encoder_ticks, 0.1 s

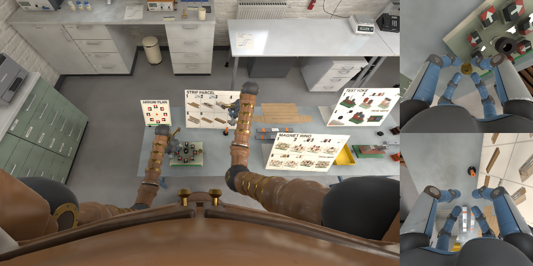R joints -41 18 51 96 -14 -106 32, 626 -237 236, 0 0 -100, 71 -71 0, 46, tips 0 -32 179, 32 0 179, 0 33 179, -32 0 179. L joints 1 -6 -7 93 0 -88 105, 488 195 68, 0 -1 -100, 16 -99 1, 41, tips 0 30 179, 30 0 179, 0 -31 179, -30 0 179. Torso joints 742. Base. Head 0 63. Camera 99 0 1106, 45 0 -89, 0 -100 0
1578,2252,2633,3136,1886,837,2415,46,0,-32,179,32,0,179,0,33,179,-32,0,179,2063,1983,1970,3110,2044,1050,3240,41,0,30,179,30,0,179,0,-31,179,-30,0,179,742,0,0,2048,2047,2765

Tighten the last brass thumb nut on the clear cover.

1577,2252,2633,3136,1887,837,2415,46,0,-32,178,32,0,179,0,32,178,-32,0,179,2080,1981,1956,3112,2043,1050,3500,42,0,30,178,30,0,179,0,-32,178,-30,0,179,742,0,0,2048,2047,2765
